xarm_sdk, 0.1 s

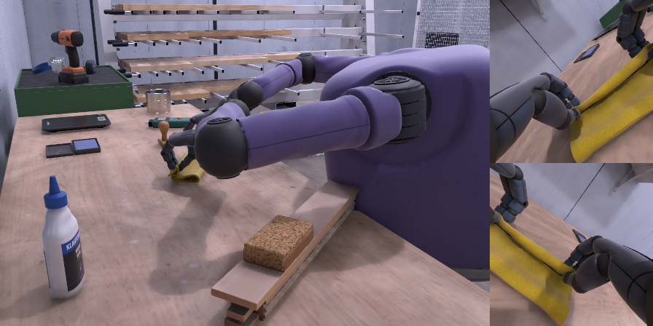R 608 28 36, 27 18 -95, 91 29 31, 4, tips 17 33 104, 26 52 106, 7 52 106. L 574 182 35, 32 -4 -95, -94 -16 -31, 3, tips 17 -33 104, 26 -51 106, 7 -51 106. Camera 45 1075 389, 35 -88 -32, -93 -37 0
right.set_servo_cartesian([607.6, 27.8, 36.2, 161.9, -4.7, 109.2])
right.set_gripper_position(38)
right.move_thumb(17.2, 32.7, 104.1)
right.move_index(26.3, 52.0, 105.9)
right.move_middle(7.2, 52.0, 105.9)
left.set_servo_cartesian([573.6, 182.4, 34.8, -162.0, -5.0, -82.2])
left.set_gripper_position(27)
left.move_thumb(17.4, -33.1, 104.1)
left.move_index(26.3, -51.3, 105.8)
left.move_middle(7.2, -51.3, 105.8)

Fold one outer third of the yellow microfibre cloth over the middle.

right.set_servo_cartesian([605.3, 27.2, 39.0, 169.9, -4.9, 109.6])
right.set_gripper_position(357)
right.move_thumb(16.7, 15.4, 105.3)
right.move_index(26.3, 63.6, 106.0)
right.move_middle(7.2, 63.6, 106.0)
left.set_servo_cartesian([571.6, 181.3, 38.1, -169.8, -4.9, -82.6])
left.set_gripper_position(341)
left.move_thumb(16.3, -16.3, 105.2)
left.move_index(26.3, -63.4, 105.9)
left.move_middle(7.2, -62.4, 105.9)
